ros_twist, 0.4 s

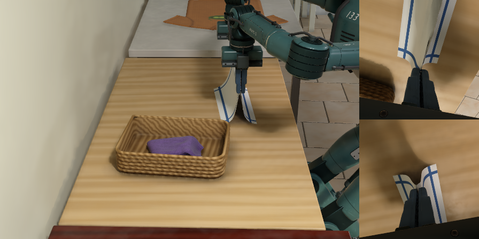R 444 -97 109, 0 0 -100, -100 -5 0, 2. L 432 144 108, 0 0 -100, -100 -5 0, 2. Base. Camera 507 1676 758, 6 -90 -44, -100 -6 -2

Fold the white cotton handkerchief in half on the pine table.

right_twist: {linear: {x: 0.004, y: -0.001, z: 0.056}, angular: {x: 0.00, y: 0.00, z: 0.00}}
right_gripper: {position: 0.000}
left_twist: {linear: {x: 0.008, y: -0.001, z: 0.055}, angular: {x: 0.00, y: 0.00, z: 0.00}}
left_gripper: {position: 0.000}
cmd_vel: {linear: {x: 0.000, y: 0.000}, angular: {z: 0.000}}
